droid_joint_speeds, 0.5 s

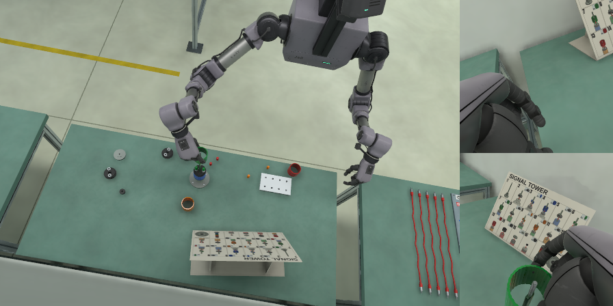R joints 33 42 93 72 -95 -4, 547 -401 303, -17 32 -93, 91 40 -3, 34, tips 15 12 124, 23 78 126, 5 45 63, -12 43 56, -28 40 51. L joints 1 16 122 24 -83 23, 469 279 160, -1 -30 -95, -99 -10 4, 14, tips 15 -26 125, 22 -67 126, 5 -43 74, -11 -40 66, -27 -37 59. Torso joints 481. Base. Camera 1042 -317 1452, -42 3 -91, -15 98 10

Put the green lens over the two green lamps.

[-0.24, -0.18, -0.27, -0.17, 0.31, -0.37, 0.80, 0.000, 0.000, 0.000, 0.000, 0.000, 0.000, 0.000, 0.000, 0.000, 0.000, 0.000, 0.000, 0.000, 0.000, 0.000, 0.00, 0.00, 0.00, 0.00, 0.00, 0.00, 0.85, 0.000, 0.000, 0.000, 0.000, 0.000, 0.000, 0.000, 0.000, 0.000, 0.000, 0.000, 0.000, 0.000, 0.000, 0.000, 0.000, 0.000, 0.000, 0.000]
